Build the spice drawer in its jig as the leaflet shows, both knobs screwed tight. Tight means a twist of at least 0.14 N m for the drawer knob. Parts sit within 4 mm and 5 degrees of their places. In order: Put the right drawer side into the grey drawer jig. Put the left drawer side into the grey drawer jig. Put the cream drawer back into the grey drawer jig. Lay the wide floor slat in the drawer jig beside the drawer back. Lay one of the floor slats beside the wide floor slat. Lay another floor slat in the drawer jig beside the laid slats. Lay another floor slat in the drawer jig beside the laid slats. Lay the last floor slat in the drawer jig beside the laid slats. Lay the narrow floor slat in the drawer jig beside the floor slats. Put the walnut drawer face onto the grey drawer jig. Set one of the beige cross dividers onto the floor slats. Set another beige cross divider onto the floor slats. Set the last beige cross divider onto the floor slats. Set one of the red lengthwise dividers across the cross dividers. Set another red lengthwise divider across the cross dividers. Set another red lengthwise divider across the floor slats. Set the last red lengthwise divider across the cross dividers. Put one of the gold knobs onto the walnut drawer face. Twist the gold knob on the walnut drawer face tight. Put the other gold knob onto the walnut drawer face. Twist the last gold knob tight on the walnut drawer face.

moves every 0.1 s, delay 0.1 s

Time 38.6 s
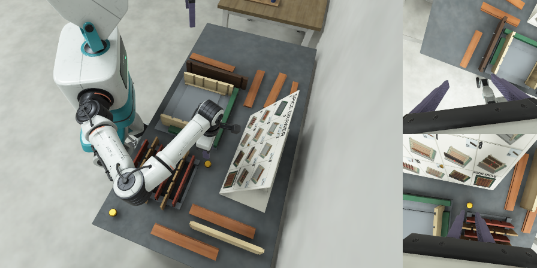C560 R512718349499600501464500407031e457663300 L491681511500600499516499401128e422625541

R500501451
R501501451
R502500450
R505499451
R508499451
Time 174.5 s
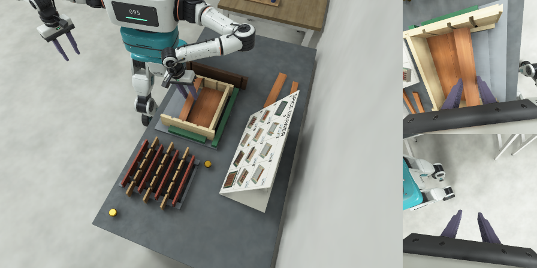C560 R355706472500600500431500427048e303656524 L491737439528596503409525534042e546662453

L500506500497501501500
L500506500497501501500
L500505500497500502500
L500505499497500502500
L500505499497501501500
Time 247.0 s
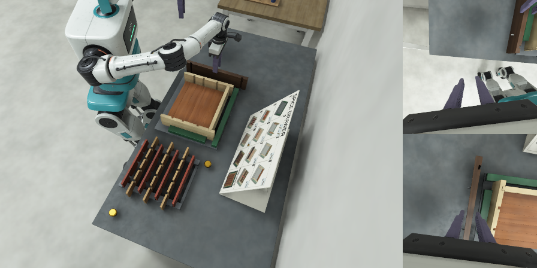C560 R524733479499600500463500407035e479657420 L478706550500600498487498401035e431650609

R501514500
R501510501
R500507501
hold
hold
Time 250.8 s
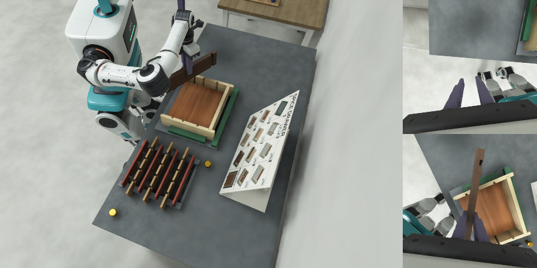C560 R488712454501600500567499426019e466647382 L478706550500600498487498401035e431650609

R479500486500483501500
R479500486500483501500
R479500486499483500500
R481500486499485500500
R483500488500487501500e490500487
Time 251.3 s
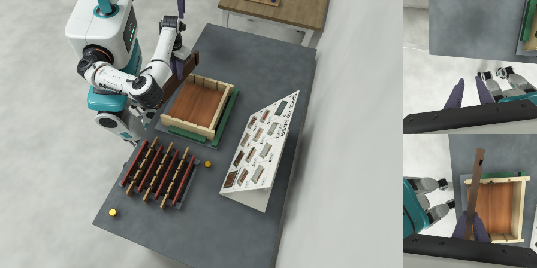C560 R478713447501600500586499449019e462649374 L478706550500600498487498401035e431650609

R486500490500488501500
R489505492499491500500
R492511495499495500500
R496511497499498501500
R499509499499499501500
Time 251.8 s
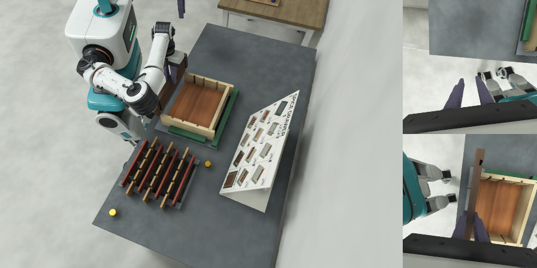C560 R471716443500600499593499464019e459651369 L478706550500600498487498401035e431649609

hold
hold
hold
R500499500
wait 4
R500501500
R500502500
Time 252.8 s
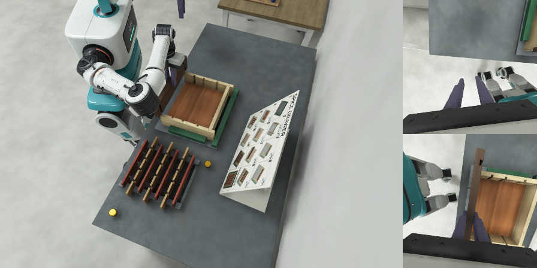C560 R471718443500600498593500464019e460652369 L478706550500600498487498401035e431649609

R500503500
R499502500
R499501500
hold
hold
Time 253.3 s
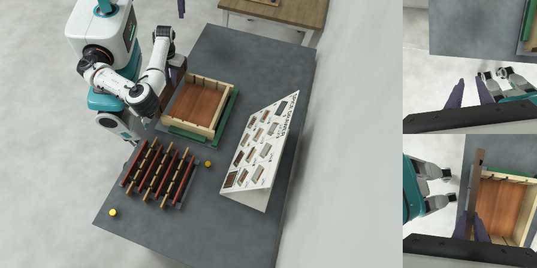C560 R471720443500600498593500464019e460653369 L478706550500600498487498401035e431649609

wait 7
R500499500500501500500
hold
R500500500
hold
R499500500
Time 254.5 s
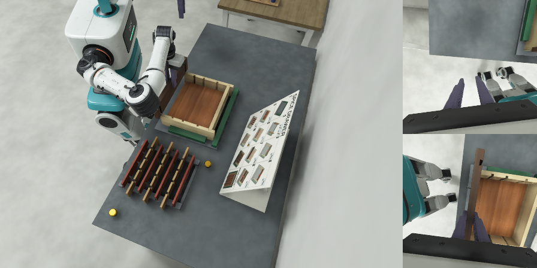C560 R471720443500600498593500463019e460653369 L478706550500600498487498401035e431649609

R499500500
hold
R500500500
R500501500
hold
R500500500
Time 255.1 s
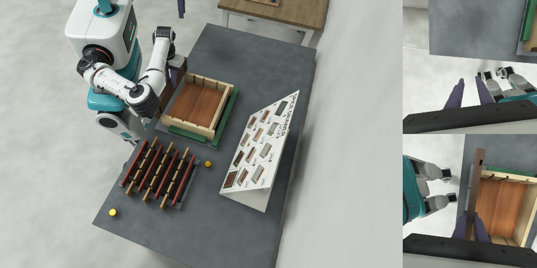C560 R471721443500600498593500463019e460653369 L478706550500600498487498401035e431649609

R500500500
R500501500
R500501500
R500502500
R500503500501500499500
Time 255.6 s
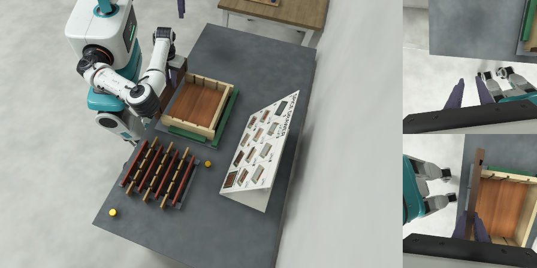C560 R471721443499600498593500463019e460653369 L478706550500600498487498401035e431649609

R500504500
R500499500500500500500
R500498500502500500500
hold
hold
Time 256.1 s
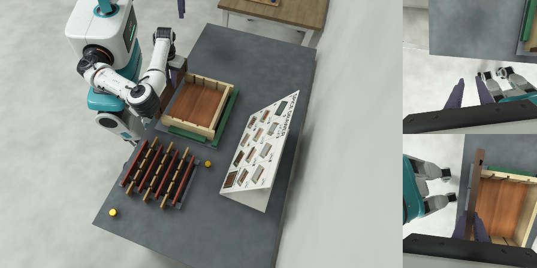C560 R471722443500600498593500464019e460654369 L478706550500600498487498401035e431649609

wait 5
R500499500501501500500
hold
hold
hold
R500499500
R500499499
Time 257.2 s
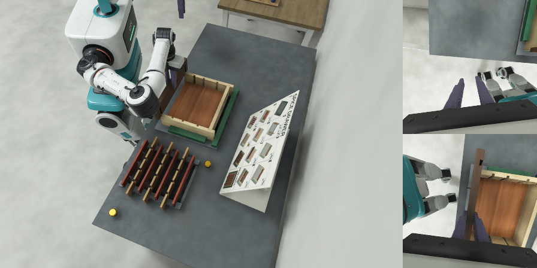C560 R471721443500600499593500464019e460654369 L478706550500600498487498401035e431649609

hold
hold
R501500499
hold
R501500499
R500501499
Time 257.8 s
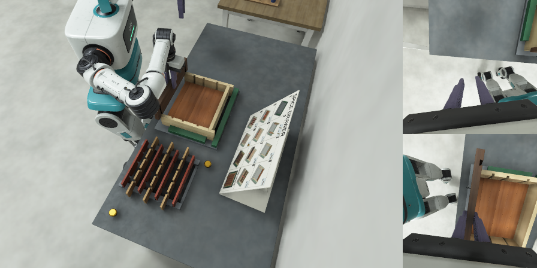C560 R471722443500600500593500464019e459654368 L478706550500600498487498401035e431649609

hold
R500501500
R500502500
R500503500500501500500
R501503499
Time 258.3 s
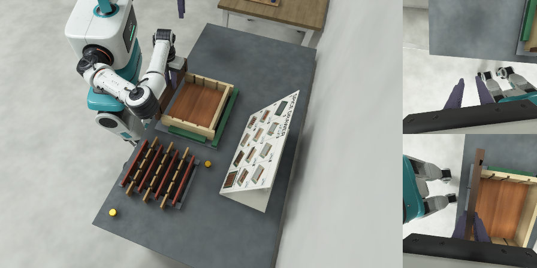C560 R471722443500600500593500464019e459655368 L478706550500600498487498401035e431649609

R501503499
R500504500
R500504500
R500505500
R500505500
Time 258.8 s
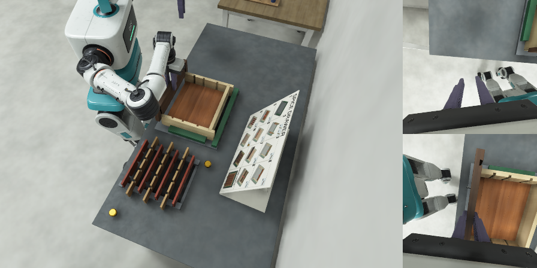C560 R471725443500600500593500464019e459656368 L478706550500600498487498401035e431649609

R500504500500500499500
R500504500
R500505500
R500505501
R500505500
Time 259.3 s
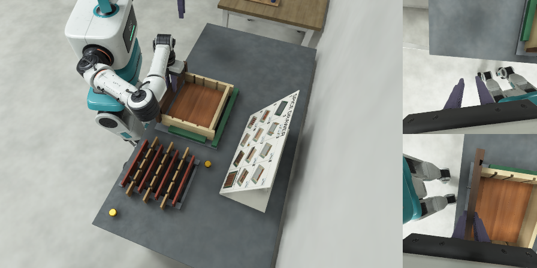C560 R471728443501600500593499464019e460657367 L478706550500600498487498401035e431649609

R501505500
R501504500
R501504501
R500505501
R500505500
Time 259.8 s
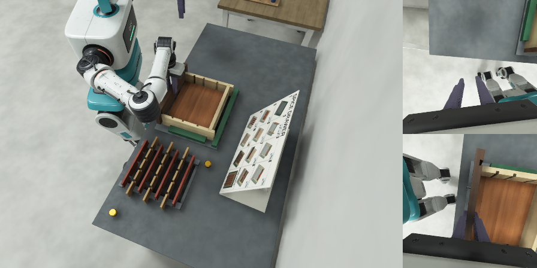C560 R471731443500600500593500464019e461659368 L478706550500600498487498401035e431649609

R500505500
R500505500
R500505500
R500505500
R500504500
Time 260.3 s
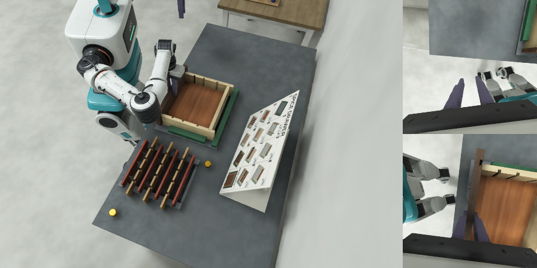C560 R471734443501600500593500464019e461661368 L478706550500600498487498401035e431649609

R501503500
R501503500
R500502500
R500501500
R500501500
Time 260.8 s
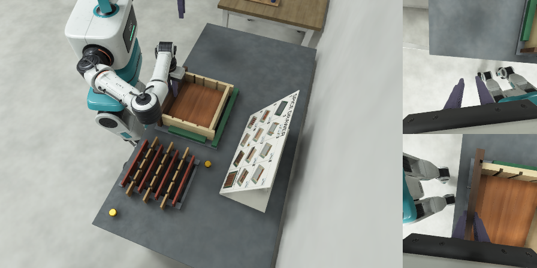C560 R471736443500600500593500464019e461662368 L478706550500600498487498401035e431649609

R500501500
R500501499
R500501499
R500501500
R500501500
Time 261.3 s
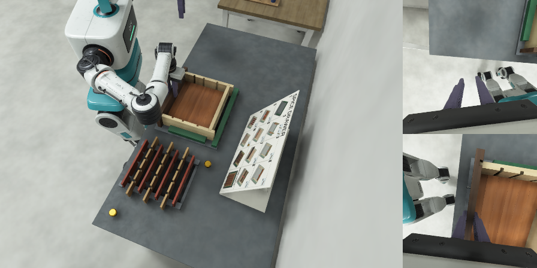C560 R471737443501600500593500464019e461663368 L478706550500600498487498401035e431649609

R500501500
hold
R500501499
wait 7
R500499500
hold
hold
hold
R500500500500500500515
R500500500500500500511
hold
hold
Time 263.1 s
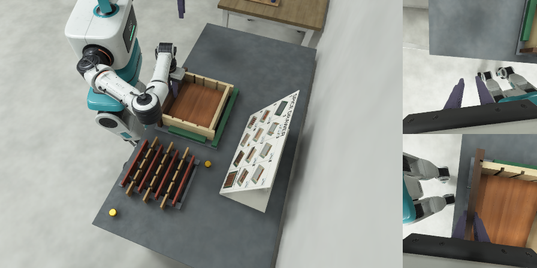C560 R471738443500600500593500464019e461663368 L478706550500600498487498401035e431649609

hold
hold
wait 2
R500494500
R500485499
R500473498
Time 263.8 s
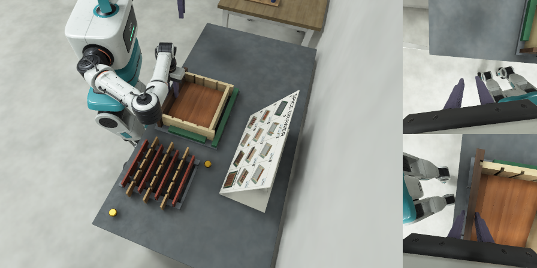C560 R471737443500600500593500464030e461662368 L478706550500600498487498401035e431649609

R501465495
R501470480
R502482464500500500503
R503492453
R504497449
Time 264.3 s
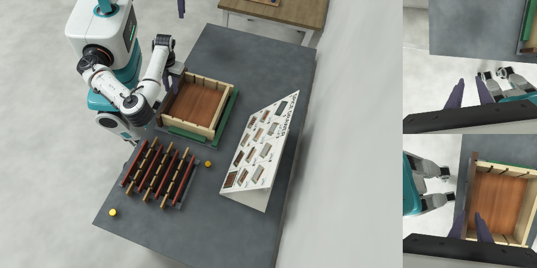C560 R472723434501600500593499464030e453658360 L478706550500600498487498401035e431649609

R504500449499500501500e457509473
R504501450499500501493
R504501450
R504502449499500500492
R504502449
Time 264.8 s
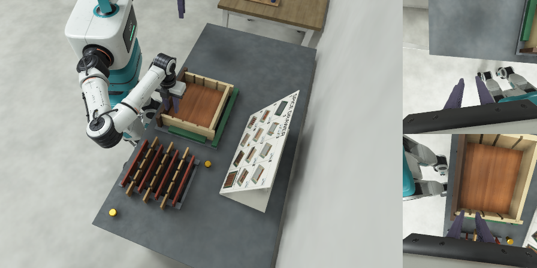C560 R474722407500600501593500464033e429664346 L478706550500600498487498401035e431649609

R504501449
R504501450
R504501452
R504501452
R504501450499500500497
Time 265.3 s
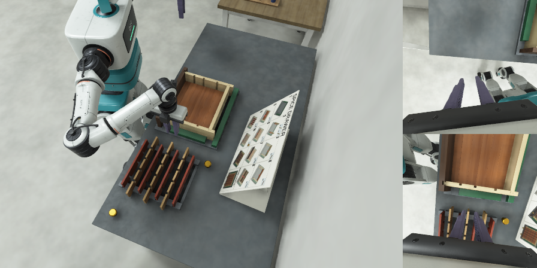C560 R477723380500600501593500464025e412669341 L478706550500600498487498401035e431649609

R503501449499500500507
R503501449
R504502452
R504506456
R503514467
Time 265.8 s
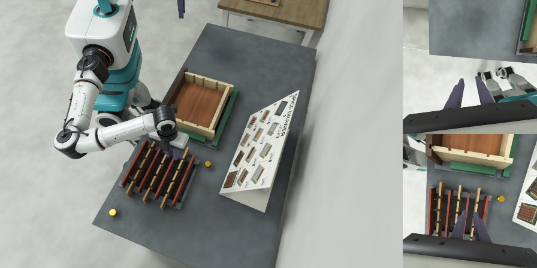C560 R479724350500600501593500464022e405671341 L478706550500600498487498401035e431649609

R502520478
R501523489
R500522495499500500503
R500517498
R500510500500500499496
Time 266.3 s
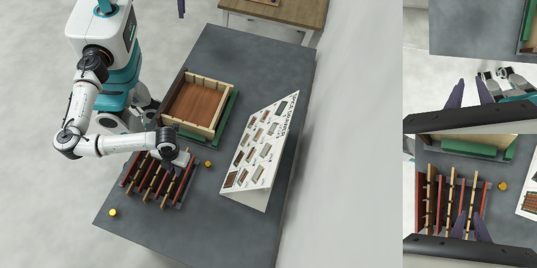C560 R479734341500600500593500464025e404672341 L478706550500600498487498401035e431649609

R500504500500500499500
R500501500
R501500501500500500506
hold
R500500500
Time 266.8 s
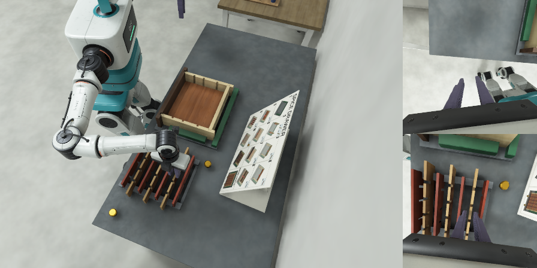C560 R479736341500600500593500464021e403672341 L478706550500600498487498401035e431649609

hold
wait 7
R500504500
R500508500
R500512500
R500513500
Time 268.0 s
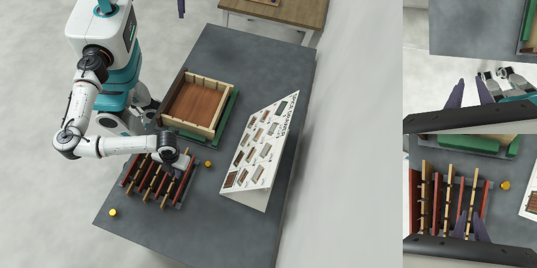C560 R480739341500600500593500464021e403672341 L478706550500600498487498401035e431649609

R501512499
R500510499
R500507500
R500505501
hold
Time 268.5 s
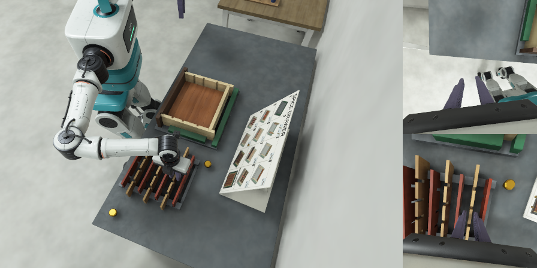C560 R480744341500600500593500464021e403672341 L478706550500600498487498401035e431649609

R501501500
R501500500500500500480
R500500500
hold
hold
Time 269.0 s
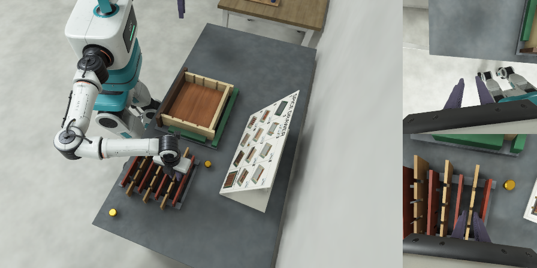C560 R480745341500600500593500464021e404672341 L478706550500600498487498401035e431649609

hold
hold
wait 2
R501493500
R501485500
R501473500
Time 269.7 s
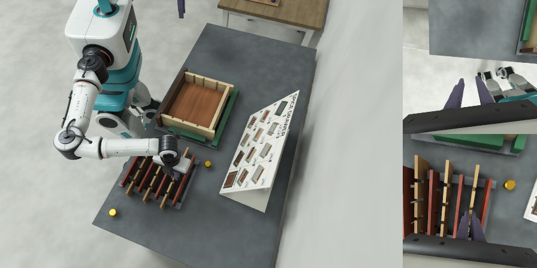C560 R480744341500600500593500464007e404672341 L478706550500600498487498401035e431649609

R500464501
R501457502
R503456506
R508465519
R513479534
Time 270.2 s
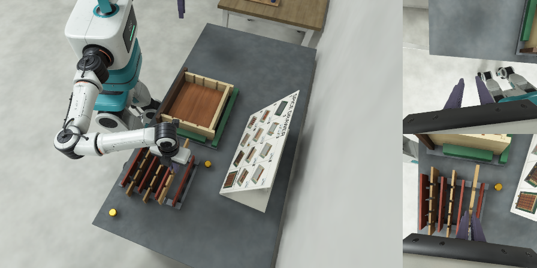C560 R481724342501600500593500464007e406671341 L478706550500600498487498401035e431649609

R517490542
R518497544
R518500545
R519501546e528494506
R519500547
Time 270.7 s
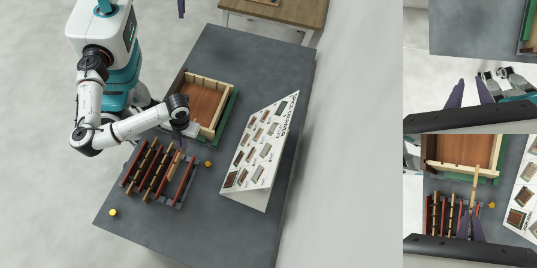C560 R490718366500600500593500464007e422669343 L478705550500600499487499401035e431649609

R518499547
R516500546
R516500546
R517500545e533494516
R518499545
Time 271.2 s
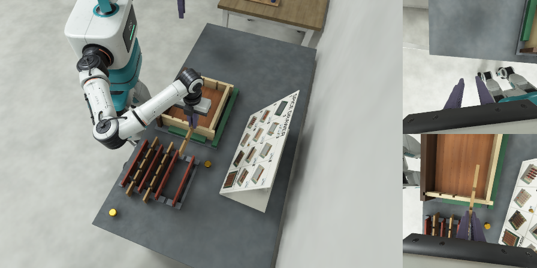C560 R498718389500600500593500464007e436667349 L478706550500600499487499401035e431649609

R518499544
R518500544
R516500542
R514500539e526494524
R513500533
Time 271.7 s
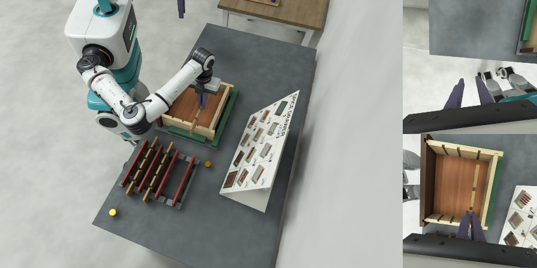C560 R508718414499600500593500464007e455664361 L478706550500600499487499401035e431649609

R512501528
R509507520500499500500
R505513513499499500500
R502512506
R501509502
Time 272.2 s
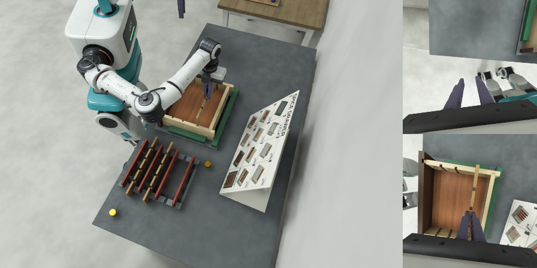C560 R513721427499600499593500465007e464664371 L478706550500600498487498401035e431649609

hold
R500501500
hold
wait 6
R501502500
R501503499500501500500
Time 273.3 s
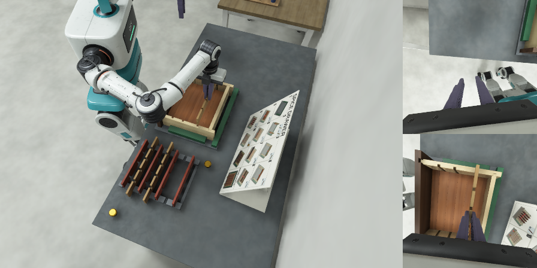C560 R513724428500600499593500465007e464665371 L478706550500600498487498401035e431649609

R501503499
R501502500
R501502500
hold
hold
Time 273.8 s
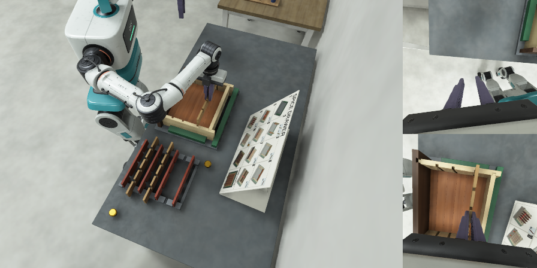C560 R514725427500600499593500464007e464666371 L478706550500600498487498401035e431649609

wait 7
R499500500
R499501500
hold
R500501500
R500501500501500500500
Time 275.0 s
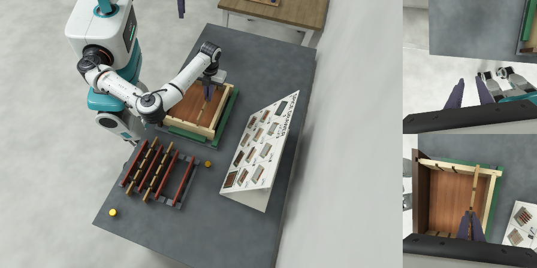C560 R513725427500600499593500464007e464666371 L478706550500600498487498401035e431649609

hold
R499500500
hold
R500500500
hold
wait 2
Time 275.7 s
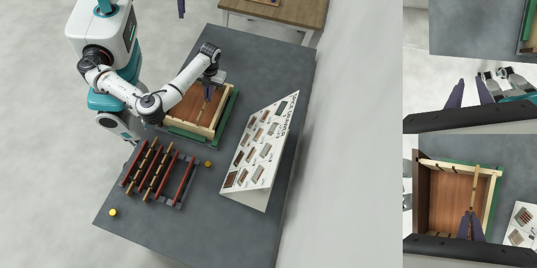C560 R513726427500600500593500464007e464666370 L478706550500600498487498401035e431649609

R499500500
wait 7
R500500500
hold
hold
R501501500
R501501500500499500500
hold
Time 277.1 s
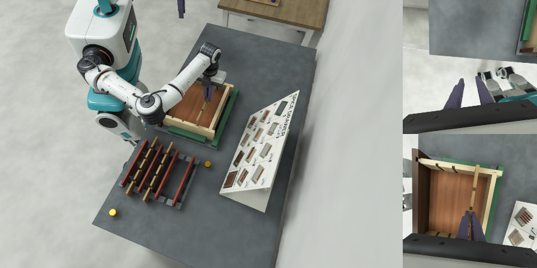C560 R513726427500600500593500464007e464666370 L478706550500600498487498401035e431649609

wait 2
R501500500
R501501500
R501502500
R501502500
R501502500
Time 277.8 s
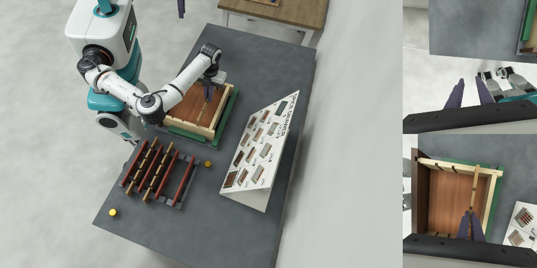C560 R513727427499600500593500464007e464666371 L478706550500600498487498401035e431649609

R501503500
R500505500
R500505500
R500505500
R501506500
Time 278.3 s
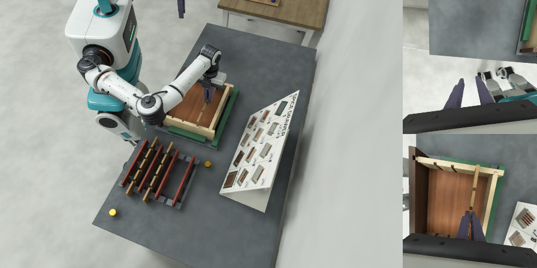C560 R513729427500600499593500464007e464667370 L478706550500600498487498401035e431649609

R501507500
R501506500
R500505500
R500506500
R500506500
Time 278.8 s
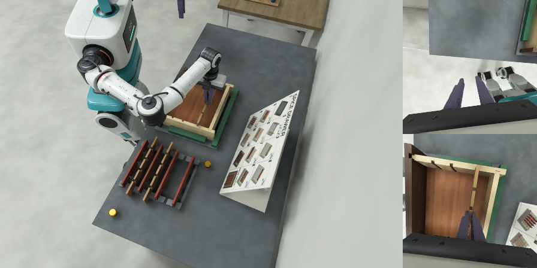C560 R513732427499600500593500464007e464669370 L478706550500600498487498401035e431649609

R500506500
R500505500
R500505500
R501506500
R500506500
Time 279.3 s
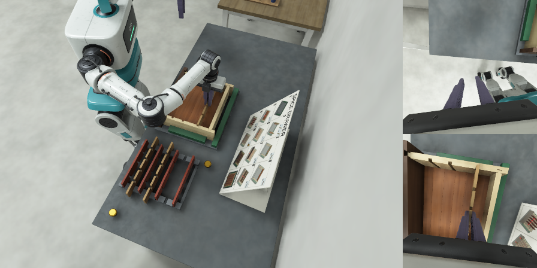C560 R513735427500600499593500464007e464670370 L478706550500600498487498401035e431649609

R500505500
R500504500
R500504500
R500503500
R501503500
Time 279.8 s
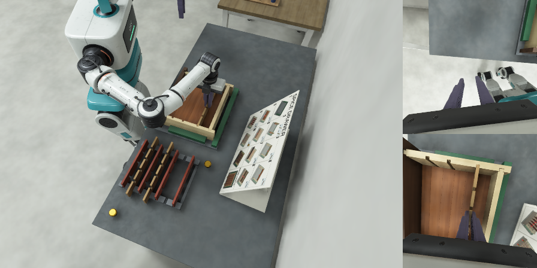C560 R513738427500600500593500464007e464671370 L478706550500600498487498401035e431649609

hold
R500502500
hold
R501502499
R500502499
